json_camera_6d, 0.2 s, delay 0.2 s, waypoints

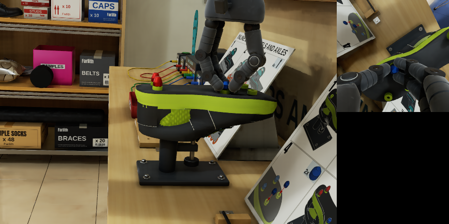R 112 -60 831, -7 96 26, -86 -19 47, 4, tips 0 -16 176, 15 11 177, -15 11 177. Base. Camera 359, 7 -96 -26
{"arm": {"position": [0.112, -0.060, 0.831], "rotation": [-0.506, 0.191, -0.841, -0.860, -0.188, 0.474], "gripper": 0.004, "thumb": [0.000, -0.016, 0.176], "index": [0.015, 0.011, 0.177], "middle": [-0.015, 0.011, 0.177]}, "base": [0.000, 0.000, 0.000]}

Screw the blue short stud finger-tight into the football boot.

{"arm": {"position": [0.111, -0.060, 0.830], "rotation": [-0.954, 0.016, -0.300, -0.294, -0.264, 0.919], "gripper": 0.000, "thumb": [0.000, -0.011, 0.174], "index": [0.015, 0.007, 0.176], "middle": [-0.015, 0.008, 0.176]}, "base": [0.000, 0.000, 0.000]}
